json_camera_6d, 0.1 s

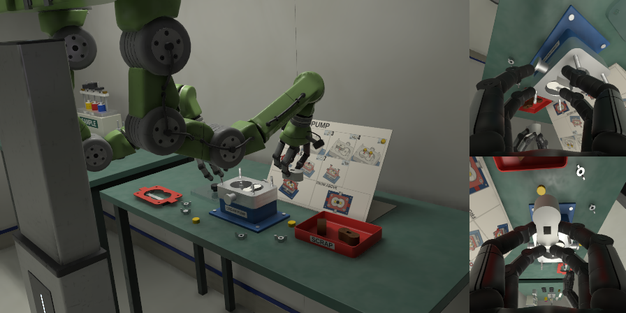R 155 33 1327, -16 84 51, -73 25 -64, 22, tips 18 -19 146, 18 19 146, -18 10 144, -18 -10 144. L -53 48 1424, 41 89 17, 24 -29 93, 35, tips 18 26 147, 18 -26 147, -18 -26 147, -18 26 147. Base. Camera 1465, -7 -96 -29
{"right": {"position": [0.155, 0.033, 1.327], "rotation": [0.664, 0.477, -0.576, -0.731, 0.249, -0.636], "gripper": 0.022, "thumb": [0.018, -0.019, 0.146], "index": [0.018, 0.019, 0.146], "middle": [-0.018, 0.010, 0.144], "ring": [-0.018, -0.010, 0.144]}, "left": {"position": [-0.053, 0.048, 1.424], "rotation": [-0.878, 0.343, 0.335, 0.239, -0.292, 0.926], "gripper": 0.035, "thumb": [0.018, 0.026, 0.147], "index": [0.018, -0.026, 0.147], "middle": [-0.018, -0.026, 0.147], "ring": [-0.018, 0.026, 0.147]}, "base": [0.000, 0.000, 0.000]}

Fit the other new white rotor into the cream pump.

{"right": {"position": [0.119, 0.030, 1.362], "rotation": [0.664, 0.479, -0.574, -0.731, 0.250, -0.635], "gripper": 0.007, "thumb": [0.018, -0.011, 0.143], "index": [0.019, 0.009, 0.143], "middle": [-0.018, 0.008, 0.144], "ring": [-0.017, -0.010, 0.144]}, "left": {"position": [-0.073, 0.067, 1.427], "rotation": [-0.832, 0.299, 0.467, 0.388, -0.287, 0.876], "gripper": 0.035, "thumb": [0.018, 0.025, 0.147], "index": [0.018, -0.025, 0.147], "middle": [-0.018, -0.026, 0.147], "ring": [-0.018, 0.026, 0.147]}, "base": [0.000, 0.000, 0.000]}
